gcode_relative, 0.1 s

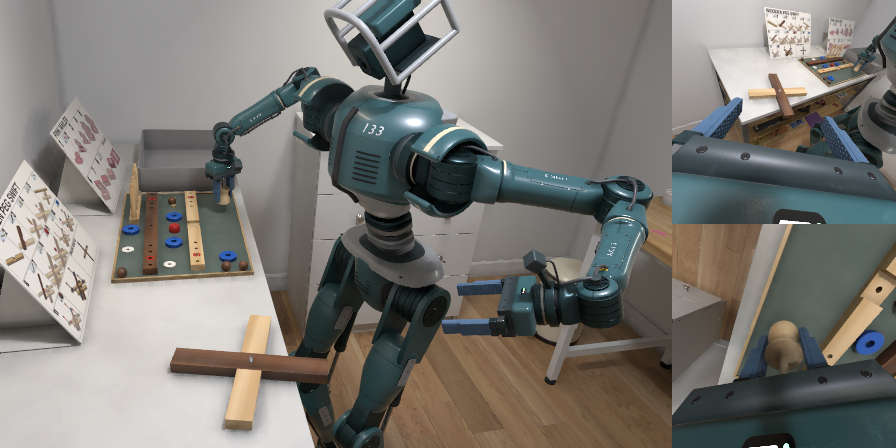R 143 -603 67, 0 0 -100, 95 31 0, 41. L 209 426 303, 49 -79 -38, -85 -53 0, 110. Base. Camera 837 882 796, -55 -71 -44, -81 58 10

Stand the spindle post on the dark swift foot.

T1 G91 G1 X8.5 Y22.7 Z2.1 A-0.4 B0.0 C3.9 S31.5
